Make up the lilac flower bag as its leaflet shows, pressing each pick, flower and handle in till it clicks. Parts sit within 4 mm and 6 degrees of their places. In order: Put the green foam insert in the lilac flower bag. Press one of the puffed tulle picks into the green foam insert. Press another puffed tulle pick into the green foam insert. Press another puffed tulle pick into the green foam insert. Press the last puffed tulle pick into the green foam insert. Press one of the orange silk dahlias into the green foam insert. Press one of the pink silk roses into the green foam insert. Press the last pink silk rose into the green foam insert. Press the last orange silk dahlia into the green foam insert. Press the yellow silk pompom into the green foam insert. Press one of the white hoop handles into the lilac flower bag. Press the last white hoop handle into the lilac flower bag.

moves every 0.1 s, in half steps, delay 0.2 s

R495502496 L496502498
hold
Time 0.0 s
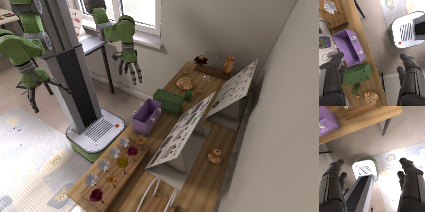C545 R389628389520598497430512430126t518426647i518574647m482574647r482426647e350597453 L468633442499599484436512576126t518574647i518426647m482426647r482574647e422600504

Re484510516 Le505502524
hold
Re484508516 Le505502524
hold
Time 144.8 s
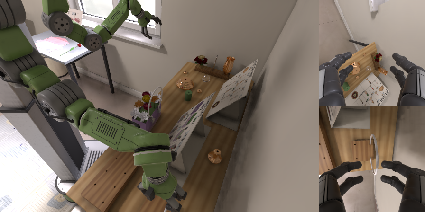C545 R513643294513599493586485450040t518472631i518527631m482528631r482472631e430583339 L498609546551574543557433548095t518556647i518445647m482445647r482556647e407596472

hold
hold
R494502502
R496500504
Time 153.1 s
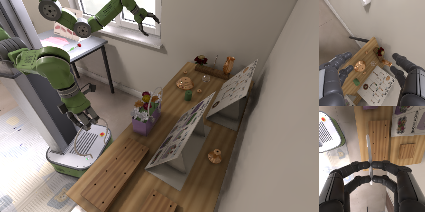C545 R442626353513599491584484449001t518490630i518506631m482507631r482491631e368580389 L494609556561574528567433532095t518556647i518445647m482445647r482556647e389596506

R518504603502490501500e495502539
R528506600502494501500e508492533
R537506597502496501500e523488529
R543506596
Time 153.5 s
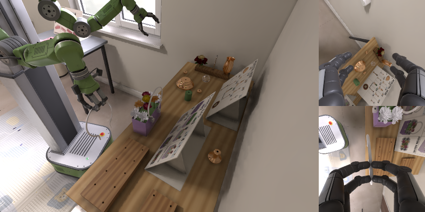C545 R444625377514599492589484457001t518490630i518506631m482507631r482491631e363583397 L494609557561574527567433532095t518556647i518445647m482445647r482556647e389595506

R545504595
R543502596
R542502594
R542502594
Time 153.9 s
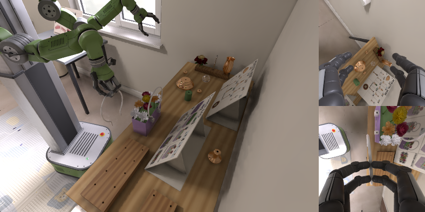C545 R455626401513599492589485458001t518490630i518506631m482507631r482491631e369581402 L494609556561574528567433532095t518556647i518445647m482445647r482556647e389595506

R540502586
R534502573
R524502551
R513502530
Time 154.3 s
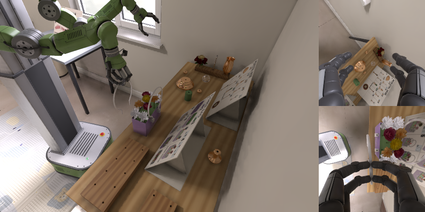C545 R464626419513599493589485458001t518490630i518506631m482507631r482491631e376578406 L494609556561574527567433532095t518556647i518445647m482445647r482556647e389595506

R503502512
hold
hold
hold
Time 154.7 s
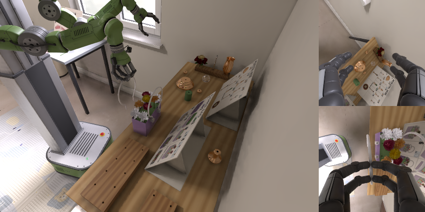C545 R467626425513599493589485458001t518490630i518506631m482507631r482491631e381577409 L494609556561574527567433532095t518556647i518445647m482445647r482556647e389595506

R510504491502500499500
R523504487
R531504485502500501500
R533504484
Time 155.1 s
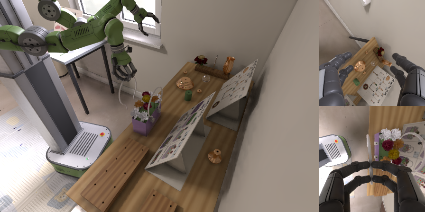C545 R468626425514599494589485458001t518490630i518506631m482507631r482491631e381577408 L494609556561574527567433532095t518556647i518445647m482445647r482556647e389595506

R533504484502500501500
R531502485
R525502486
R519502488500502500500
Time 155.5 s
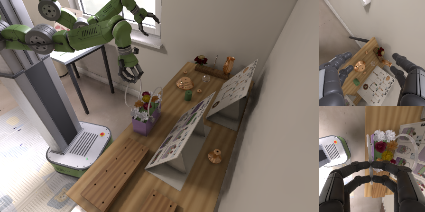C545 R476626422512599495590487457001t518490630i518506631m482507631r482491631e389574408 L494609556561574527567433532095t518556647i518445647m482445647r482556647e389595506

hold
R501500496502500499500
hold
hold
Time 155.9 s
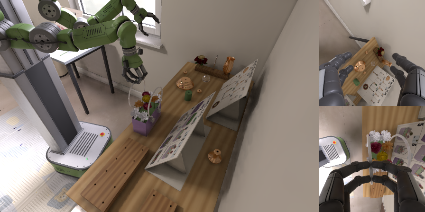C545 R480626421511599495589488457001t518490630i518506631m482507631r482491631e394572408 L494609556561574527567433532095t518556647i518445647m482445647r482556647e389595506

R494506493
R492508494
R494510495
R497512497
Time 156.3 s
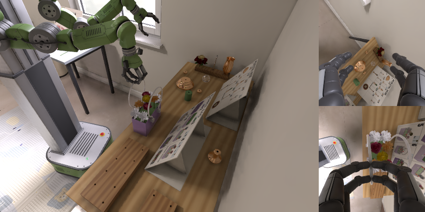C545 R480626421512599496589488457001t518490630i518506631m482507631r482491631e394573407 L494609556561574527567433532095t518556647i518445647m482445647r482556647e389595506

R497514497
R494516495
R494518495
R496522495
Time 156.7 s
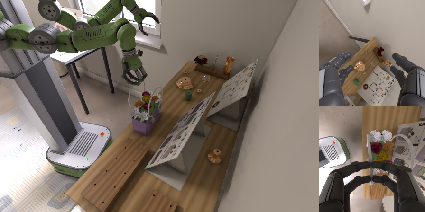C545 R480628421512599496589488457001t518490630i518507631m482507631r482490631e394574407 L494609556561574527567433532095t518556647i518445647m482445647r482556647e389595506

R497520497e526500530 Le526494526
R497518497
hold
R494514495
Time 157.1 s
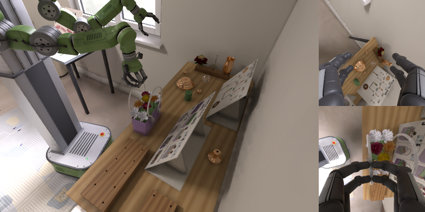C545 R480632421512599496589488456001t518490630i518507631m482507631r482491630e393576407 L494609556561574527567433532095t518556647i518445647m482445647r482556647e389595506

Rt500509494i500487492m500487493
hold
Rt500507496i500490494m500490495r500512493
R494510495t500502499i500496498m500496499r500504498
R494508495t500499500i500501500m500500501r500499500
R494506495t500498500m500501500
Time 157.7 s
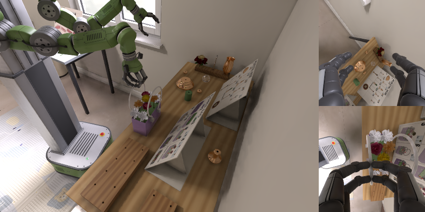C545 R480632421512599496589487456001t518490630i518507631m482507631r482491630e394576407 L494609556561574527567433532095t518556647i518445647m482445647r482556647e389595506

Rt500498500i500502500m500502500r500498500
R494508495t500498500i500503500m500503500r500498500
Rt500494500i500508500m500508500r500494500
Rt500490500i500515500m500514500r500489500
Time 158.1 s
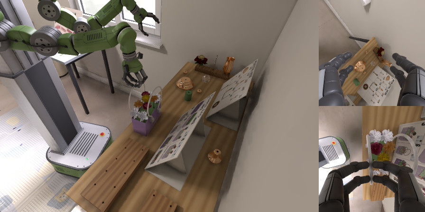C545 R480632421512599496589488457005t518488630i518508631m482509631r482489630e394576407 L494609556561574527567433532095t518556647i518445647m482445647r482556647e389595506

Rt500493500i500511500m500511500r500492500
Rm500506500
Rm500501500
hold
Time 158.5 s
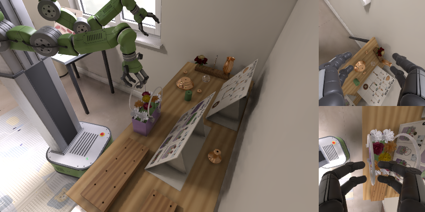C545 R480632421512599496589488457026t518479631i518521631m482521631r482479630e393576407 L494609556561574527567433532095t518556647i518445647m482445647r482556647e389595506

R496500495t500499500i500501500m500501500r500499500
R496484495t500494500i500506500m500506500r500493500
R498466492t500498500i500502500m500502500r500497500
R503462476501500496500t500494500i500506500m500506500r500493500
R510470455501500489500t500491503i500510504m500510504r500490504
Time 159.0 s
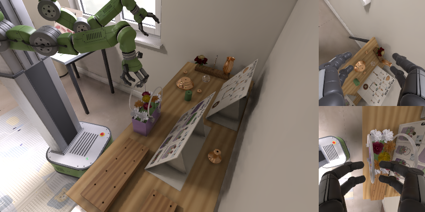C545 R480629420512599496589488457033t518475631i518524631m482524631r482476631e393575407 L494609556561574527567433532095t518556647i518445647m482445647r482556647e388595506

R516486428501500483500t500488509i500512510m500515511r500488510
R523500408501500477500t500484515i500516515m500516515r500484515
R526506398501500475500t500484512i500518511m500518511r500482511
R528508398501500475500t500484506i500519506m500517505r500482506
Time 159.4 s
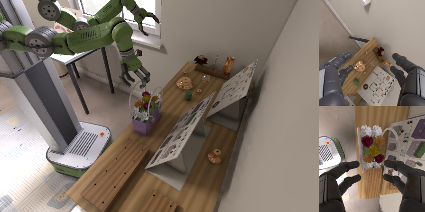C545 R483624409522598496588479457056t518464637i518536638m482537639r482464638e392575404 L494609556561574527567433532095t518556647i518445647m482445647r482556647e388595506

R525508409501500477500t500484501i500518501m500517501r500482501
R520508421500500479500t500481500i500518500m500518500r500482500
R516506443499500484500t500480500i500517500m500518500r500482500
R510504464501502489500t500487500i500512500
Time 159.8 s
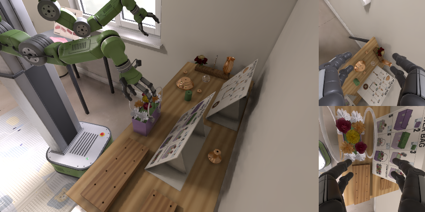C545 R490624389539592498583464456101t518443647i518559647m482559647r482441647e389580396 L494609556561574527567433532095t518556647i518445647m482445647r482556647e389595506

R503504480
R500502492499500498500
hold
hold
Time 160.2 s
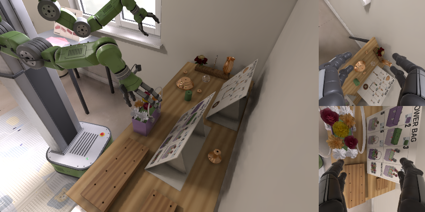C545 R492625382544590498580459456126t518426647i518574647m482574647r482426647e388582393 L494609556561574527567433532095t518556647i518445647m482445647r482556647e389595506

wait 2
R498504494
hold
R498502494
hold
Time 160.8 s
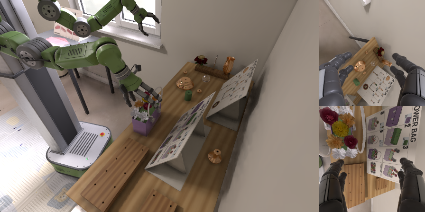C545 R492625382545589497580459456126t518426647i518574647m482574647r482426647e388582393 L494609556561574527567433532095t518556647i518445647m482445647r482556647e389595506

hold
hold
hold
hold
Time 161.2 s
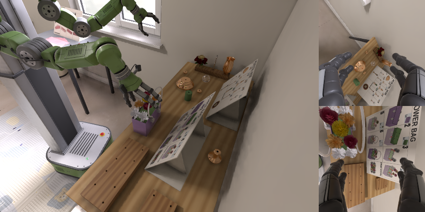C545 R492624382545589497580459456126t518426647i518574647m482574647r482426647e388582393 L494609556561574527567433532095t518556647i518445647m482445647r482556647e389595506

hold
hold
hold
hold
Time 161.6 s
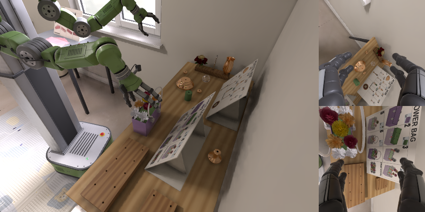C545 R492624382545589497580459456126t518426647i518574647m482574647r482426647e388582393 L494609556561574527567433532095t518556647i518445647m482445647r482556647e389595506

done
